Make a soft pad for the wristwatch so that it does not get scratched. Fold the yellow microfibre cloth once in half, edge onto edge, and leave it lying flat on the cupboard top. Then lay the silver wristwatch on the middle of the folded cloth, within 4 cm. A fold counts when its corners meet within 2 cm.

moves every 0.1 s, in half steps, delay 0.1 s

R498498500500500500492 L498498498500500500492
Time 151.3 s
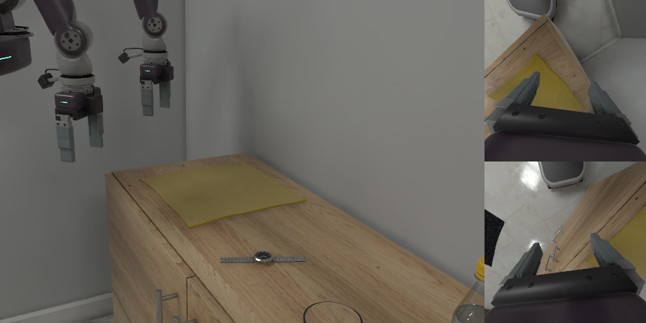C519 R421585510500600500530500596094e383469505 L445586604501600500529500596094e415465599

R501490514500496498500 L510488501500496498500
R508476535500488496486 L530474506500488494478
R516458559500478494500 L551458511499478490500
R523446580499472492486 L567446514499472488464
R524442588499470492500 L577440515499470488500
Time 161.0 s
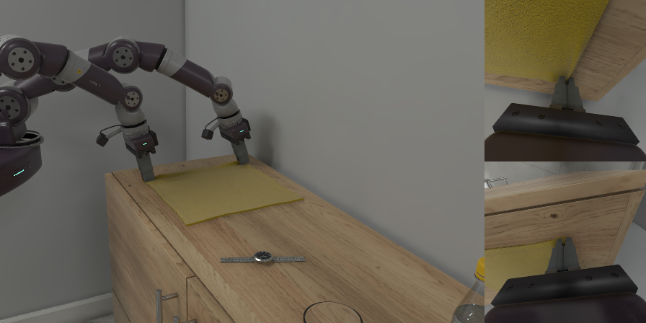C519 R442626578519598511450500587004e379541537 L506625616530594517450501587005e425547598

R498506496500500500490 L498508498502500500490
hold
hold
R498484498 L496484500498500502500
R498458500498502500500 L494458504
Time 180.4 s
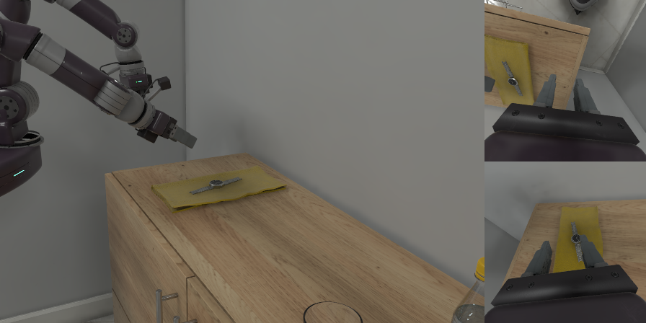C519 R469591560561556556567500426056e374526512 L435591594512599501452505587036e367502590

hold
hold
hold
hold
hold
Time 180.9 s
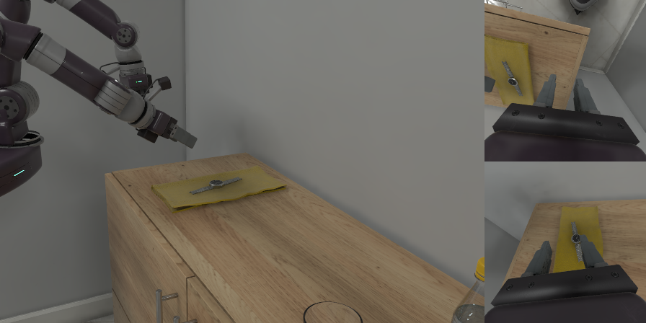C519 R469591560561556556567500426056e374526512 L435591594512599501452505587036e367502590

hold
hold
hold
hold
hold
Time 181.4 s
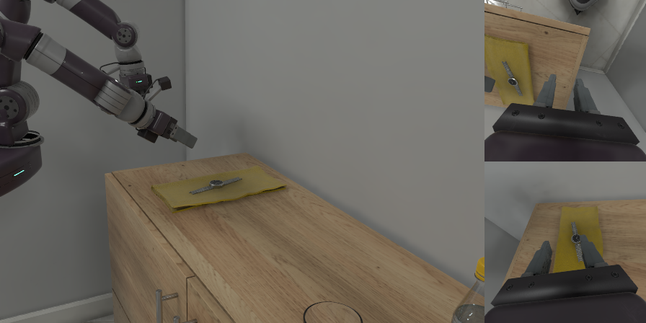C519 R469591560561556556567500426056e374526512 L435591594512599501452505587036e367502590

done
